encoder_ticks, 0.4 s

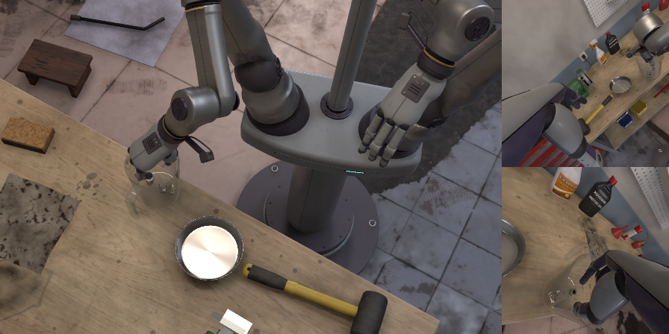R joints -10 -4 132 -59 64 89, 343 -374 110, -23 -3 -97, 62 -78 -12, 14, tips 17 25 137, 25 77 138, 5 35 95, -11 29 84. L joints -65 -5 93 -30 79 35, 287 81 365, 0 0 -100, -90 45 0, 106, tips 17 12 136, 28 -115 137, 5 -116 138, -18 -116 134. Camera 938 -63 1419, -44 -7 -90, -21 98 2
1931,2004,3555,1373,2780,3059,14,17,25,137,25,77,138,5,35,95,-11,29,84,1311,1990,3110,1703,2952,2444,106,17,12,136,28,-115,137,5,-116,138,-18,-116,134

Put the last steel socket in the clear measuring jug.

1884,1980,3464,1429,2876,2980,15,17,25,137,25,77,138,5,36,97,-11,30,88,1311,1990,3110,1703,2952,2444,106,17,12,136,28,-115,137,5,-116,138,-18,-116,134
